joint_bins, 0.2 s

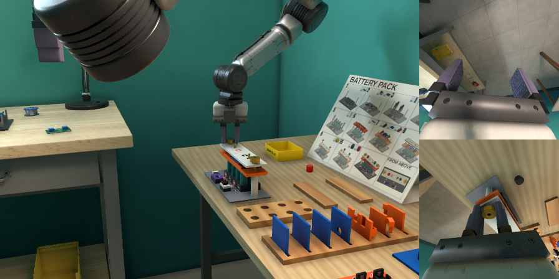R joints 6 58 -57 106 39 -61 -49, 275 -345 113, 0 0 -100, -99 -13 0, 25. L joints 38 35 -43 117 56 -115 57, 442 193 394, 0 0 -100, 0 100 0, 94. Torso joints 584. Base. Camera 56 836 439, 22 -94 -26, -97 -23 -1

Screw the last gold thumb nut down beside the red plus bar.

114 122 149 128 126 121 204 47 128 128 128 128 128 128 128 255 128 128 128 128
